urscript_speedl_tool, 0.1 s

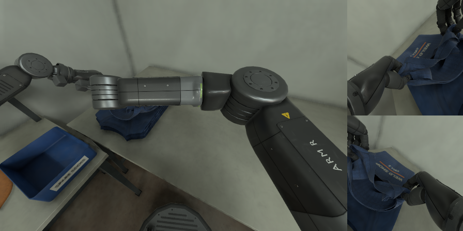R -145 320 364, -6 97 24, 26 -22 94, 2, tips 14 42 123, 22 58 127, 3 59 127, -13 51 122, -28 50 109. L -320 321 448, 14 98 16, -63 22 -74, 0, tips 21 -46 122, 20 -63 127, 3 -57 125, -13 -52 122, -28 -54 110. Base. Head 5 38. Camera 466, -1 73 68, 100 1 0

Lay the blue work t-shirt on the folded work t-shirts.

speedl(in_tool([0.002, -0.026, 0.022, 0.05, 0.02, 0.05]), a=5) # right
rq_move(255) # right
set_thumb([0.000, 0.000, 0.000]) # right
set_index([0.000, 0.000, 0.000]) # right
set_middle([0.000, 0.000, 0.000]) # right
set_ring([0.000, 0.000, 0.000]) # right
set_little([0.000, 0.000, 0.000]) # right
speedl(in_tool([-0.002, 0.025, 0.019, -0.03, 0.04, 0.04]), a=5) # left
rq_move(255) # left
set_thumb([0.000, 0.000, 0.000]) # left
set_index([0.000, 0.000, 0.000]) # left
set_middle([0.000, 0.000, 0.000]) # left
set_ring([0.000, 0.000, 0.000]) # left
set_little([0.000, 0.000, 0.000]) # left
set_base([0.000, 0.000, 0.00])
set_head([0.00, 0.00])
